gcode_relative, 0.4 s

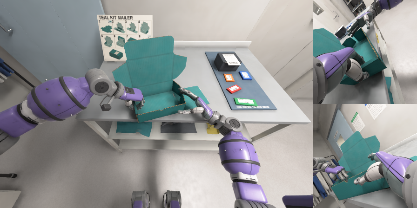R 447 -113 889, 4 98 -21, 93 5 37, 96, tips 30 21 128, 24 130 110, 4 137 116, -19 127 111. L 456 100 867, 6 8 -100, -35 93 5, 5, tips 14 -36 123, 23 -55 124, 7 -56 123, -10 -44 55. Base. Head 0 54. Camera 149 0 1326, 58 0 -81, 0 -100 0

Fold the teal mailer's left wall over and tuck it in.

T2 G91 G1 X0.4 Y-0.4 Z-4.5 A0.0 B0.0 C0.0 S0.0
T2 M100 (thumb) 1.2 2.3 2.1
T2 M100 (index) 0.4 -1.0 0.0
